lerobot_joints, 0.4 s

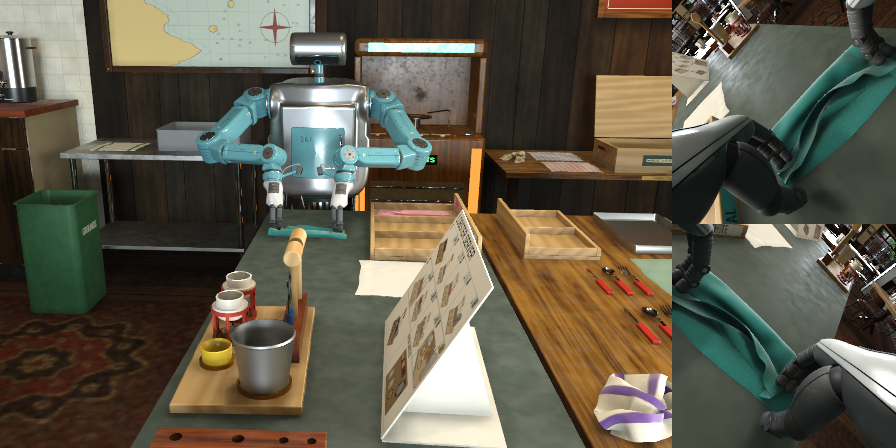R joints 68 28 -76 95 41 -79 63, 527 -99 22, -17 -1 -99, 98 5 -17, 37, tips 15 21 124, 21 72 126, 4 73 125. L joints 65 27 -72 96 38 -82 61, 522 97 21, -17 1 -99, -98 5 17, 37, tips 15 -21 124, 21 -73 125, 4 -73 126. Torso joints 322. Base. Camera 2458 190 601, -96 -5 -28, -5 100 1
{"right_j1.pos": 67.9, "right_j2.pos": 27.7, "right_j3.pos": -75.6, "right_j4.pos": 95.1, "right_j5.pos": 40.9, "right_j6.pos": -78.9, "right_j7.pos": 62.5, "right_grip.pos": 38, "right_thumb_x.pos": 15.2, "right_thumb_y.pos": 20.7, "right_thumb_z.pos": 124.3, "right_index_x.pos": 21.0, "right_index_y.pos": 72.2, "right_index_z.pos": 125.8, "right_middle_x.pos": 4.3, "right_middle_y.pos": 72.6, "right_middle_z.pos": 125.5, "left_j1.pos": 64.8, "left_j2.pos": 26.9, "left_j3.pos": -72.0, "left_j4.pos": 96.0, "left_j5.pos": 38.3, "left_j6.pos": -81.6, "left_j7.pos": 61.2, "left_grip.pos": 38, "left_thumb_x.pos": 15.1, "left_thumb_y.pos": -20.9, "left_thumb_z.pos": 124.4, "left_index_x.pos": 21.3, "left_index_y.pos": -72.5, "left_index_z.pos": 125.5, "left_middle_x.pos": 4.3, "left_middle_y.pos": -72.9, "left_middle_z.pos": 125.6, "t1.pos": 322.1, "forward.pos": 0.0, "left.pos": 0.0, "turn_left.pos": 0.0}

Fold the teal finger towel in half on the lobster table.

{"right_j1.pos": 68.7, "right_j2.pos": 27.7, "right_j3.pos": -75.3, "right_j4.pos": 96.1, "right_j5.pos": 40.8, "right_j6.pos": -80.7, "right_j7.pos": 63.2, "right_grip.pos": 38, "right_thumb_x.pos": 15.2, "right_thumb_y.pos": 19.9, "right_thumb_z.pos": 123.6, "right_index_x.pos": 21.0, "right_index_y.pos": 72.4, "right_index_z.pos": 124.9, "right_middle_x.pos": 4.6, "right_middle_y.pos": 72.7, "right_middle_z.pos": 125.3, "left_j1.pos": 65.5, "left_j2.pos": 27.2, "left_j3.pos": -71.4, "left_j4.pos": 96.8, "left_j5.pos": 39.1, "left_j6.pos": -82.3, "left_j7.pos": 60.8, "left_grip.pos": 37, "left_thumb_x.pos": 15.1, "left_thumb_y.pos": -20.9, "left_thumb_z.pos": 124.8, "left_index_x.pos": 21.4, "left_index_y.pos": -71.6, "left_index_z.pos": 125.4, "left_middle_x.pos": 4.4, "left_middle_y.pos": -72.7, "left_middle_z.pos": 125.7, "t1.pos": 321.9, "forward.pos": 0.0, "left.pos": 0.0, "turn_left.pos": 0.0}
